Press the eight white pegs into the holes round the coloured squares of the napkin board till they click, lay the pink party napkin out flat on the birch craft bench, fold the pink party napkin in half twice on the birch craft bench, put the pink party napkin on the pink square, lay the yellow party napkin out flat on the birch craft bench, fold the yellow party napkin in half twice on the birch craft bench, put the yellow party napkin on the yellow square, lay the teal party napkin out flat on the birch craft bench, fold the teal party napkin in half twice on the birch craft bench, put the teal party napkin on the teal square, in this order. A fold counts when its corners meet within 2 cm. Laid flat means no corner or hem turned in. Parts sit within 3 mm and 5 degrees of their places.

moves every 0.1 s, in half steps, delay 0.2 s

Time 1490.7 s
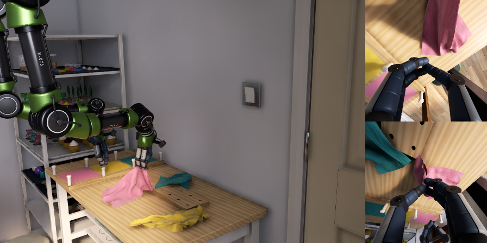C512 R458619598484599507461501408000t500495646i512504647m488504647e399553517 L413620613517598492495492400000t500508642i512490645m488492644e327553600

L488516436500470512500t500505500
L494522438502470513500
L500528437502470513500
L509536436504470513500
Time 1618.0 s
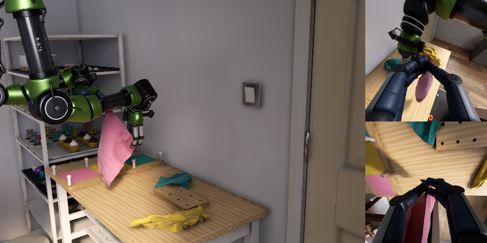C512 R450595595492599511559514421000t500494646i512508647m488507648e400543517 L426559593573553457449499414000t500505646i512496647m488494648e317543595

Rt500507497i500496498m500494497
Rt500510495i500494496m500491496
Rt500514494i500492496m500490495
hold
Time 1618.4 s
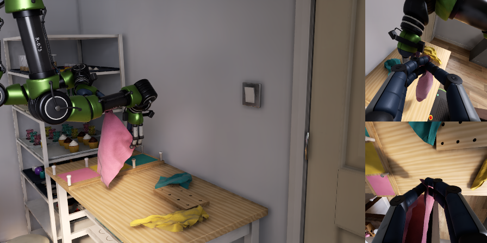C512 R450595595492599511559514421000t500493647i512505648m488505648e400543517 L426559593573553457449499414000t500505646i512496647m488494648e317543595

hold
hold
hold
hold
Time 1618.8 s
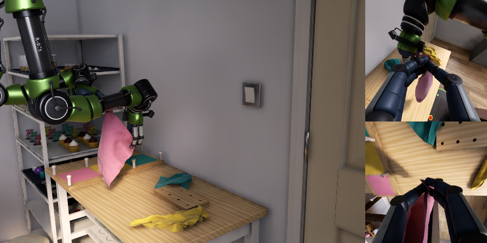C512 R450595595492599511559514421000t500495647i512506647m488505648e400543517 L426559593573553457449499414000t500505646i512496647m488494648e317543595

hold
hold
hold
hold
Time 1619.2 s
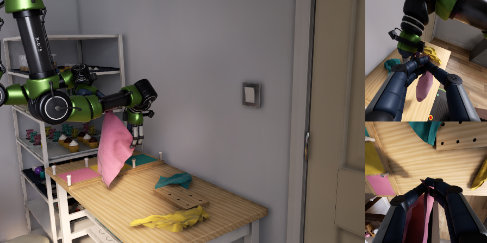C512 R450595595492599511559514421000t500495647i512506647m488505648e400543517 L426559593573553457449499414000t500505646i512496647m488494648e317543595

hold
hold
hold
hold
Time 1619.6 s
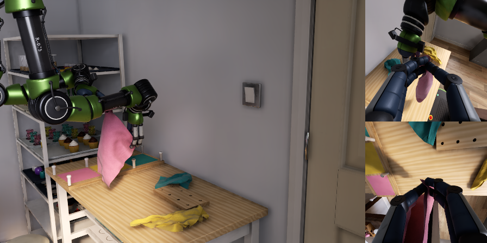C512 R450595595492599511559514421000t500495647i512506647m488505648e400543517 L426559593573553457449499414000t500505646i512496647m488494648e317543595

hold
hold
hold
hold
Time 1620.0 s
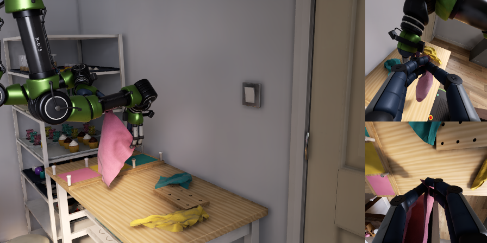C512 R450595595492599511559514421000t500495647i512506647m488505648e400543517 L426559593573553457449499414000t500505646i512496647m488494648e317543595

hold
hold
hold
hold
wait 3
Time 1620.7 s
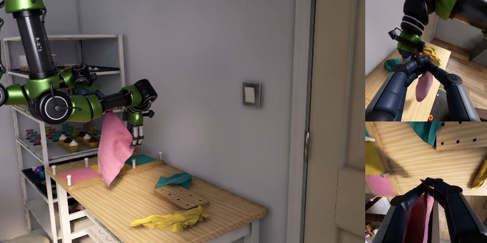C512 R450595595492599511559514421000t500495647i512506647m488505648e400543517 L426559593573553457449499414000t500505646i512496647m488494648e317543595

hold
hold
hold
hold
Rm500489495
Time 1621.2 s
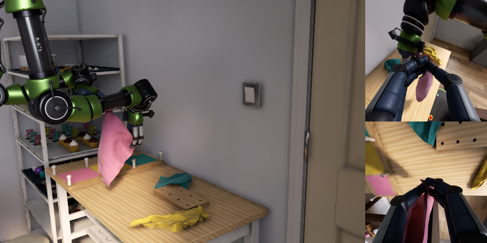C512 R450595595492599511559514421000t500495647i512506647m488505648e400543517 L426559593573553457449499414000t500505646i512496647m488494648e317543595

R499498496500502502500t500517491i500487494m500485493 L498502500500498502500
R498494491500506502500t500520490i500485493m500483492 L496504501497496504500
R496492489499508504500 L493508503497496505500
R494492489499510504500 L491508504498496508500
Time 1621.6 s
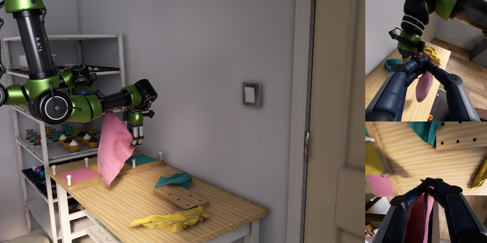C512 R450595595491599511559514420000t500495646i512506647m488505648e400543517 L426559593573554457450499414000t500505646i512496647m488494648e317543595

R496492489499510504500t500519490 L491508506498494508500
R496492489499510504500 L491508506498494510500
R496492487499510504500 L491508506498494508500
R496492487499510504500 L491508506498494508500
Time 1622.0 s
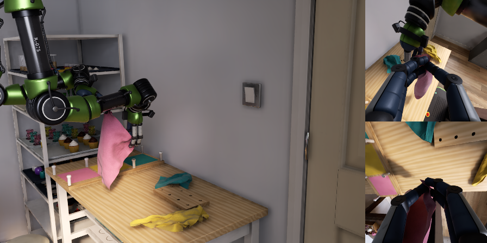C512 R449593593489599511554515417000t500496646i512506647m488505648e399543516 L425561594571556458452495412000t500505646i512496647m488494648e317542595

R496492487499510504500 L491508506498494508500
R496492487499510504500 L491508506498494508500
R496492487500512502500 L491508506496496509500
R496490489500510502500 L491508506496496509500
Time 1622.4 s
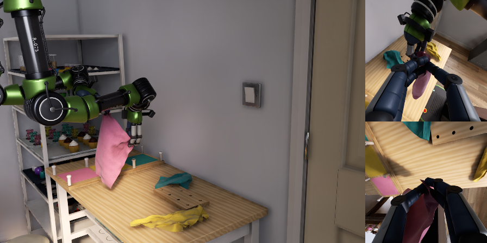C512 R449592591488599512548516414000t500496646i512506647m488505648e397543515 L423562595570559460456492411000t500505646i512496647m488494648e316542594

R494490489499510504500 L490506508498494508500
R494492487499510504500 L490508508498494508500
R494492487499510504500 L490508508498494508500
R494492487499510504500 L491508506498494508500
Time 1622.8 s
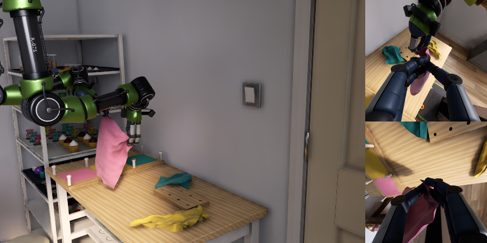C512 R448591589487598512543517411000t500496646i512506647m488504648e396543514 L422564596568562461459488410000t500505646i512496647m488494648e316542594

R496492487499510504500 L491508506498494508500
R496490487499510504500 L491508506498494508500
R496490487499510504500 L490508508496494509500
R496492489499510504500 L490508508496494509500
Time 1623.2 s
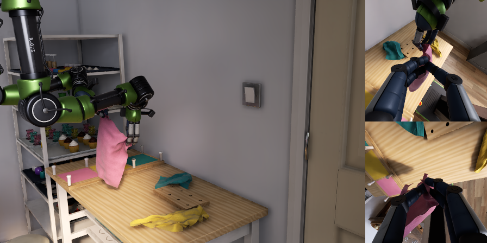C512 R448590587485598512537517409000t500496646i512506647m488504648e394543512 L421565598567565463463485408000t500505646i512496647m488494648e315542593

R494492489499510504500 L490508508498496508500
R494492489499510504500 L491508506498496508500
R494492489502512502500 L491508506498494508500
R494492487502512502500 L491508506498494510500
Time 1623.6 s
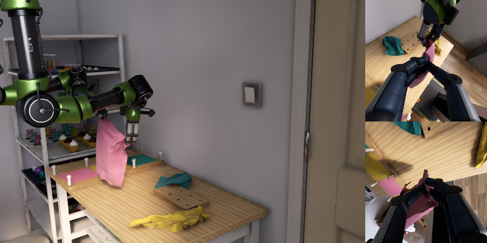C512 R447588585483598513531518407000t500496646i512506647m488504648e393543511 L419567599564567463466482408000t500505646i512496647m488494648e315542593

R494492487499510504500 L491508506498494510500
R494492487499510504500 L491508504498494508500
R494492489499510504500 L491508506498494508500
R492492488499510504500 L491508506496494507500
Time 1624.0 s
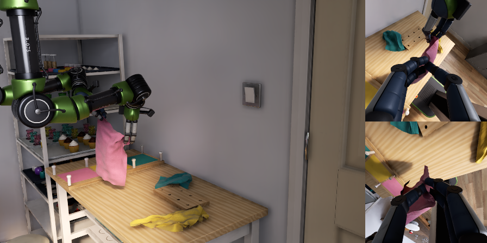C512 R447587583482597514525518405000t500496646i512506647m488504648e390543510 L418569601562570465470479407000t500505646i512496647m488494648e315542593

R492492488499510504500 L491508506496494509500
R492492488497512505500 L491508506496494509500
R492494488497512505500 L491508506498494510500
R490492488499512506500 L491508506498494510500
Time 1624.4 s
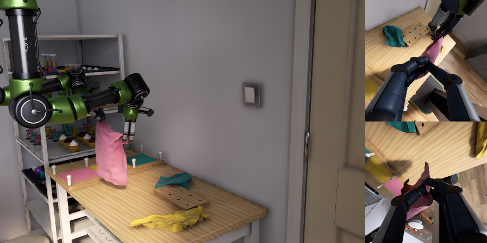C512 R446586582481597515519518403000t500496646i512506647m488504648e389543508 L416570602560572465475476406000t500505646i512495647m488495648e315542592

R490492488499510506500 L491508506498494510500
R490492488499510506500 L491508506498494508500
R490492490497510505500 L491506506498494508500
R490492490497510505500 L491508506498494510500
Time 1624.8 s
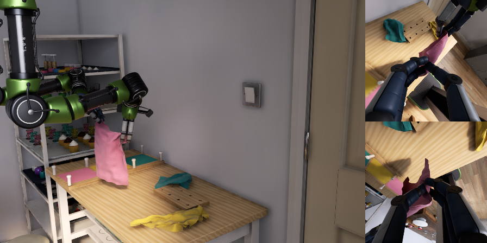C512 R444585580478596515511518402000t500496646i512506647m488504648e387543507 L415572603557575466479473406000t500505646i512495647m488495648e315542592

R490492490497510505500 L491508504498494510500
R490494488499512506500 L491508504498494510500
R490494488499512506500 L491508504498494508500
R490494488499510506500 L489508504498494510500
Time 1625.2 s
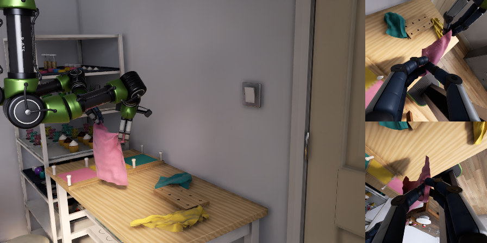C512 R443584578476596515505516401000t500496646i512506647m488504648e385543506 L414573604554578467484471406000t500505646i512495647m488495648e315542592

R490494490497510504500 L489508504496494509500
R490494490497510504500 L489508504496494509500
R488494489497512505500 L491508506498494508500
R488494489499512506500 L489508506498494508500
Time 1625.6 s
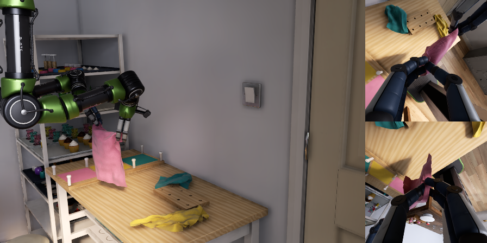C512 R442583577474595515498515401000t500496646i512506647m488504648e383542505 L412575605550580468489469406000t500505646i512495647m488495648e315542592

R488494489499510506500 L489508506498494510500
R488492489499510506500 L489506504498494510500
R488492487497510505500 L491506504498494510500
R488494487497510505500 L491506504498494508500
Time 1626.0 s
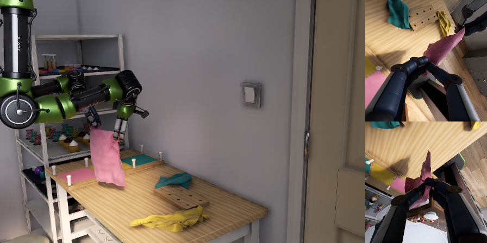C512 R440582575472595516491514401000t500496646i512506647m488504648e381542504 L411576606547582468494467406000t500505646i512495647m488495648e315542591

R488494489497510505500 L491508506496494507500
R490492490499510506500 L491508504496492509500
R490492490499512506500 L491508504498494510500
R490494490497512505500 L491506504498494510500
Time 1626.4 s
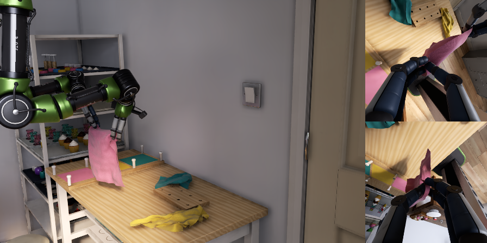C512 R438581573470594516485512402000t500496646i512506647m488503648e379542503 L409578607544584468499465406000t500505646i512495647m488495648e315542591

R490494490497512505500 L491508506498494508500
R492494488497510505500 L491508504498494508500
R494494491499508504500 L491506504498494508500
hold
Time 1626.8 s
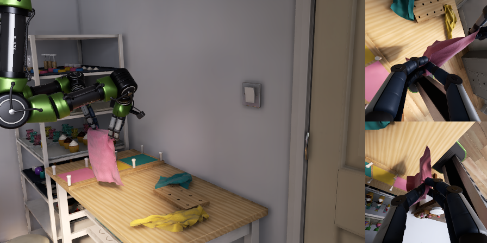C512 R437580572468593517478510403000t500496646i512506647m488503648e377541502 L408579608541586469504464407000t500505646i512495647m488495648e315542591

R500500502500498498500 L500498498500502498500
hold
L500496498
hold
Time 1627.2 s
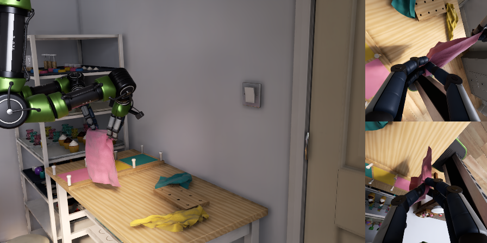C512 R436580572467593517476510403000t500496646i512506647m488503648e376541502 L408580608540586468506463407000t500506646i512495647m488495648e315542591

hold
hold
hold
hold
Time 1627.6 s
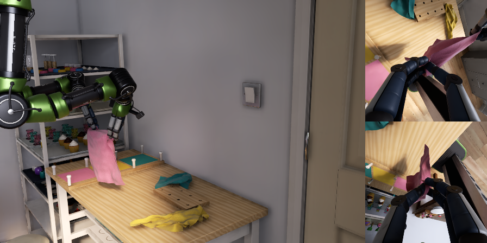C512 R436580572467593517477510403000t500496646i512506647m488503648e377541502 L408580608540586468505463407000t500505646i512495647m488495648e315542591

hold
hold
hold
hold
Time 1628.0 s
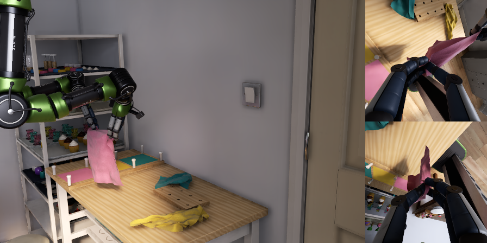C512 R436580572467593517477510403000t500496646i512506647m488503648e377541502 L408580608540586468505463407000t500505646i512495647m488495648e315542591

hold
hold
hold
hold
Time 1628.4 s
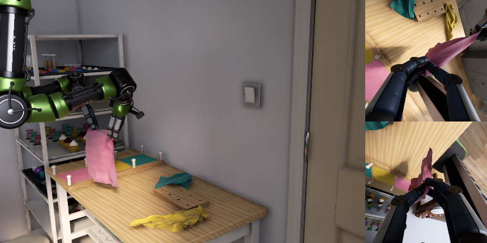C512 R436580572467593517477510403000t500496646i512506647m488503648e377541502 L408580608540586468505463407000t500505646i512495647m488495648e315542591

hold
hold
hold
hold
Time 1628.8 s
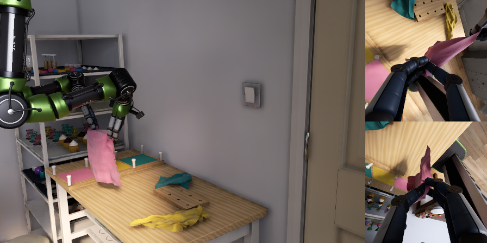C512 R436580572467593517477510403000t500496646i512506647m488503648e377541502 L408580608540586468505463407000t500505646i512495647m488495648e315542591

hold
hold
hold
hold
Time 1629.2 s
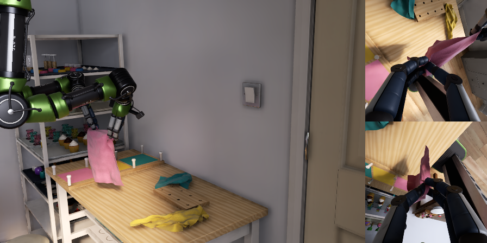C512 R436580572467593517477510403000t500496646i512506647m488503648e377541502 L408580608540586468505463407000t500505646i512495647m488495648e315542591

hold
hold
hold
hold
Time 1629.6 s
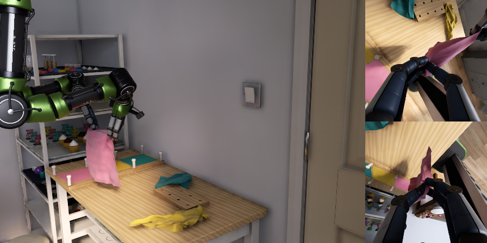C512 R436580572467593517477510403000t500496646i512506647m488503648e377541502 L408580608540586468505463407000t500505646i512495647m488495648e315542591

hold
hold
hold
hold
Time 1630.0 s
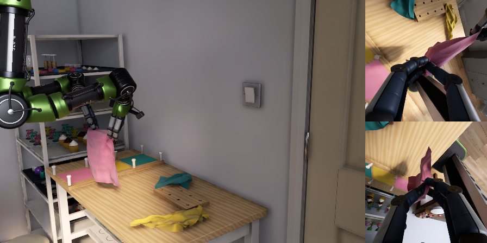C512 R436580572467593517477510403000t500496646i512506647m488503648e377541502 L408580608540586468505463407000t500505646i512495647m488495648e315542591

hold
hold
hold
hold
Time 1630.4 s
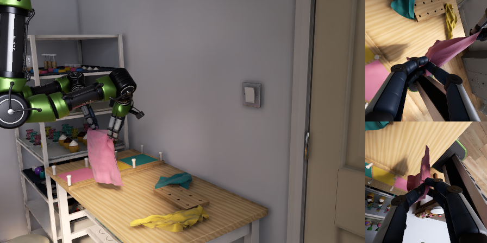C512 R436580572467593517477510403000t500496646i512506647m488503648e377541502 L408580608540586468505463407000t500505646i512495647m488495648e315542591

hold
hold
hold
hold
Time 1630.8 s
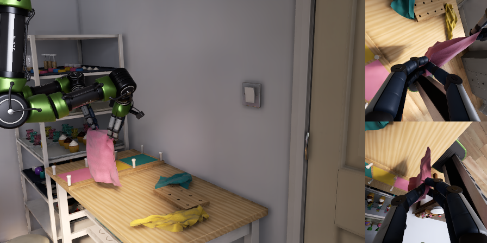C512 R436580572467593517477510403000t500496646i512506647m488503648e377541502 L408580608540586468505463407000t500505646i512495647m488495648e315542591

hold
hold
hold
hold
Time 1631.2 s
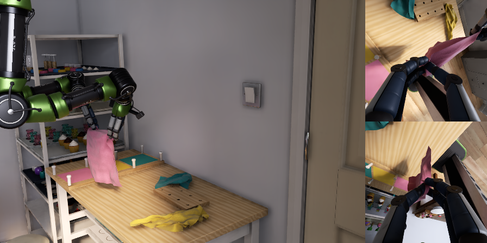C512 R436580572467593517477510403000t500496646i512506647m488503648e377541502 L408580608540586468505463407000t500505646i512495647m488495648e315542591

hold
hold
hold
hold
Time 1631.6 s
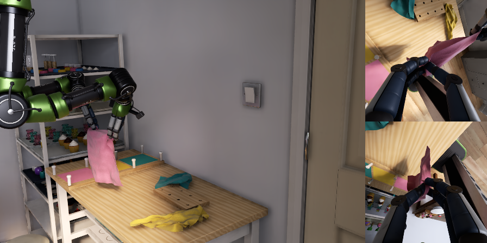C512 R436580572467593517477510403000t500496646i512506647m488503648e377541502 L408580608540586468505463407000t500505646i512495647m488495648e315542591

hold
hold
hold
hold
